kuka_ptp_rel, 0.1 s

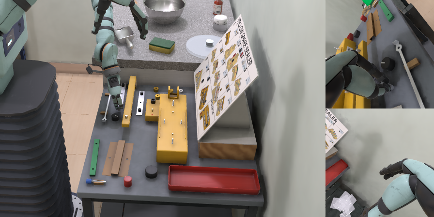R joints 98 89 -49 94 133 -118 71, 450 -355 1374, 0 0 -100, 100 0 0, 81, tips 13 -10 103, 18 89 104, 3 89 105. L joints 59 55 -95 113 37 -32 37, 374 114 829, 15 6 -99, -35 94 0, 1, tips 12 -30 105, 17 -42 105, 3 -46 105. Torso joints 321. Base. Camera 556 -1141 1769, -1 80 -60, 100 4 4

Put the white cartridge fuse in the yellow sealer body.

L: GRIP(0.0)
L: SET_thumb({thumb_x 0.0, thumb_y 1.2, thumb_z 0.5})
L: SET_index({index_x 0.4, index_y -2.8, index_z 1.3})
L: SET_middle({middle_x -0.1, middle_y -1.2, middle_z 0.9})
